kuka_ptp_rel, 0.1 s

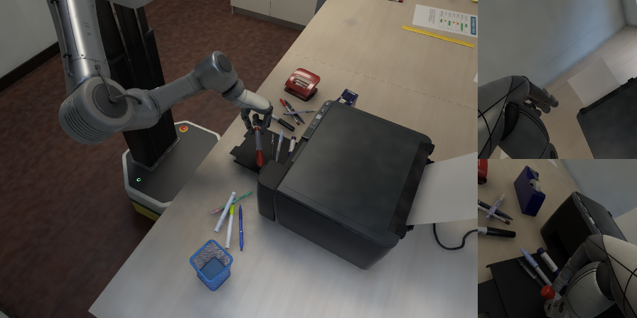R joints 48 51 -95 122 -1 -67 78, 511 -131 113, 14 -16 -98, 88 47 5, 4, tips 16 36 134, 17 64 136, 7 48 71, -11 44 63. L joints 103 37 -66 78 -108 88 -118, 674 -22 564, 0 0 -100, -100 0 0, 104, tips 9 10 133, 25 -112 135, 6 -113 135, -11 -113 131. Torso joints 830. Camera 777 -736 829, -29 54 -79, 88 48 0

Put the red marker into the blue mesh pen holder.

R: PTP_REL {A1 -1.35, A2 2.30, A3 1.47, A4 1.41, A5 -1.08, A6 1.04, A7 1.81}
R: GRIP(0.0)
R: SET_thumb({thumb_x 0.0, thumb_y 1.9, thumb_z -0.1})
R: SET_index({index_x 0.3, index_y -1.9, index_z -0.3})
R: SET_ring({ring_x 0.0, ring_y 1.2, ring_z -0.9})
